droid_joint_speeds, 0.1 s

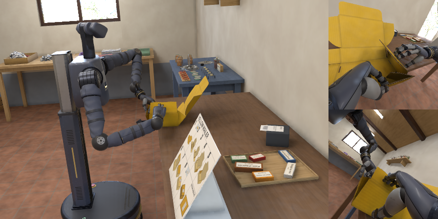R joints 5 28 -12 104 -67 65 103, 426 -77 850, 12 78 -62, 9 61 79, 84, tips 15 -2 125, 21 97 125, 4 97 125, -13 96 122, -28 96 107. L joints 99 47 -141 137 163 37 -18, 370 42 844, -11 -70 -70, -99 14 2, 0, tips 15 -36 124, 21 -47 125, 8 -50 124, -12 -52 121, -26 -51 109. Torso joints 632. Base. Camera 386 -2010 1517, 4 95 -31, 100 -6 -6

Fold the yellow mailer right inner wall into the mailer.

[0.01, -0.01, -0.01, 0.00, -0.01, 0.00, 0.00, 0.14, 0.000, 0.000, 0.000, 0.005, -0.012, 0.006, 0.000, 0.000, 0.000, 0.000, 0.000, 0.000, 0.000, 0.000, 0.000, 0.21, -0.14, -0.18, -0.05, -0.04, -0.14, 0.34, 0.99, 0.000, 0.000, 0.000, 0.000, 0.000, 0.000, 0.000, 0.000, 0.000, 0.000, 0.000, 0.000, 0.000, 0.000, 0.000, -0.003, 0.000, 0.000, 0.00]
